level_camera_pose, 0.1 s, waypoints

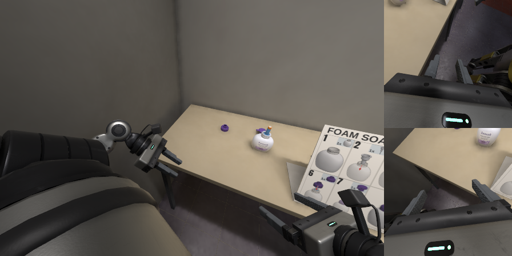R 244 378 134, -22 64 74, 96 -1 30, 110. L -54 379 249, 75 63 -17, -22 0 -98, 39. Base. Head 43 39. Camera 528, 0 64 77, 100 0 0
R561595284478564574596499530110 L486595312575563483478500402039 B500500500 E500500

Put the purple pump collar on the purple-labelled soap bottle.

R561595284477563574596500529110 L486595312576563483478500402039 B536502546
